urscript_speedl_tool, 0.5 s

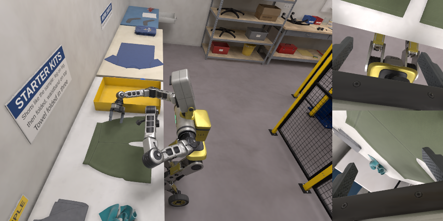R -281 1091 995, -7 61 -79, 55 68 48, 110. L 15 958 782, 12 99 0, -4 0 100, 110. Base. Camera 2010, 7 68 73, 99 -11 0

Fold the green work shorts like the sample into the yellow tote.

speedl(in_tool([-0.009, -0.083, 0.161, -0.70, 0.42, -0.70]), a=5) # right
rq_move(0) # right
speedl(in_tool([0.000, 0.000, 0.000, 0.00, 0.00, 0.00]), a=5) # left
rq_move(0) # left
set_base([0.000, 0.000, 0.000])
